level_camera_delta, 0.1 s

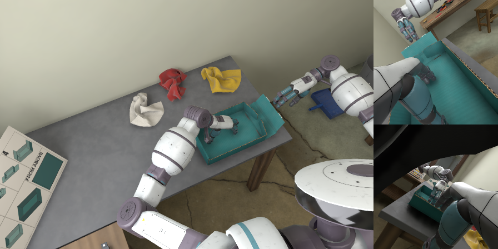R 423 1188 827, -48 85 -23, -76 -53 -36, 92, tips 22 1 154, 30 113 155, 6 113 155. L 121 1246 691, 2 100 1, -91 2 -41, 110, tips 21 8 153, 30 -122 155, 6 -123 154. Base. Camera 2007, -3 85 52, 100 4 0

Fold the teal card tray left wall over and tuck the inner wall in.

R487477496501500495482t500510500i500490500m500490500 L500513499498500502495t500495501i499500500m500501501 B500500500
